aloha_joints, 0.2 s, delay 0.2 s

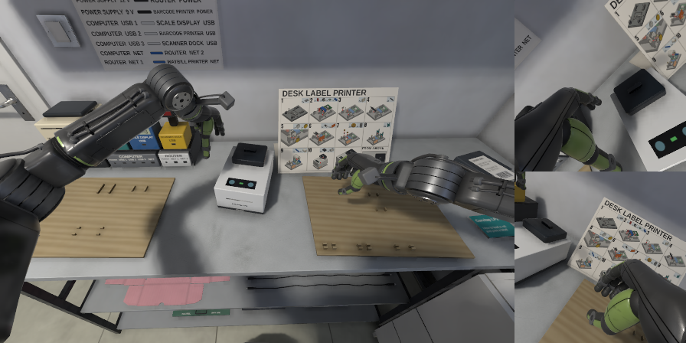R joints 92 72 -100 125 45 -43 71, 491 -220 972, 22 26 -94, 97 9 25, 30, tips 15 25 124, 21 69 126, 4 70 125, -12 70 121, -27 72 109. L joints 81 32 -66 89 58 -80 41, 599 123 1026, 0 -2 -100, -98 19 0, 96, tips 15 9 124, 23 -103 125, 6 -103 125, -10 -40 66, -21 -39 60. Torso joints 407. Base. Head 0 43. Camera 106 -1 1380, 72 0 -69, 0 -100 0
[1.417, 0.562, -1.152, 1.546, 1.010, -1.400, 0.714, 1.00, 0.015, 0.009, 0.124, 0.023, -0.103, 0.125, 0.006, -0.103, 0.125, -0.010, -0.040, 0.066, -0.021, -0.039, 0.060, 1.606, 1.254, -1.750, 2.179, 0.780, -0.749, 1.247, 0.31, 0.015, 0.025, 0.124, 0.021, 0.069, 0.126, 0.004, 0.070, 0.125, -0.012, 0.070, 0.121, -0.027, 0.072, 0.109, 0.407, 0.000, 0.000, 0.000, -0.001, 0.758]

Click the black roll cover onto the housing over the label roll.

done
